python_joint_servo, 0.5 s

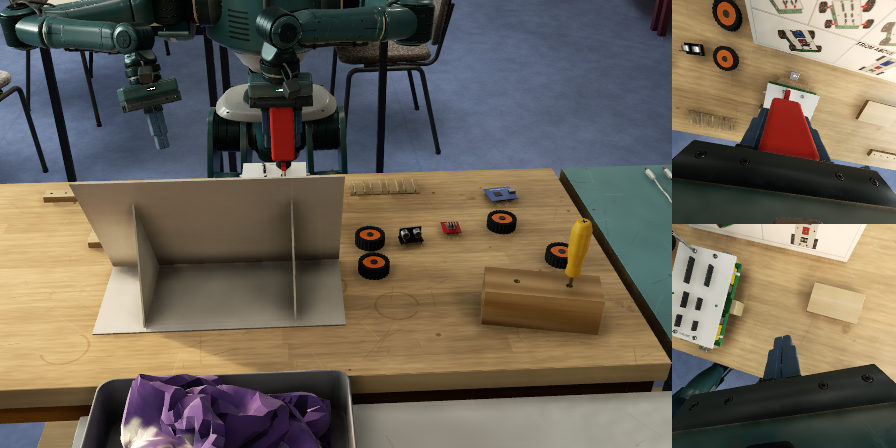R joints 81 70 -79 135 -105 74 -143, 397 -209 149, 36 21 -91, 49 -87 0, 0. L joints 98 14 -86 72 -84 98 61, 521 38 213, 0 0 -100, 4 -100 0, 42. Torso joints 407. Base. Camera 1806 93 844, -84 3 -54, 3 100 0
right.servo_j([1.413, 1.218, -1.376, 2.349, -1.829, 1.290, -2.503])
right.gripper.move(0.000)
left.servo_j([1.712, 0.240, -1.499, 1.264, -1.471, 1.709, 1.072])
left.gripper.move(0.042)
torso.move(0.407)
base.move(0.000, 0.000, 0.000)

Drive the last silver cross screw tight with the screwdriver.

right.gripper.move(0.005)
left.servo_j([1.716, 0.238, -1.500, 1.260, -1.470, 1.713, 1.073])
left.gripper.move(0.032)
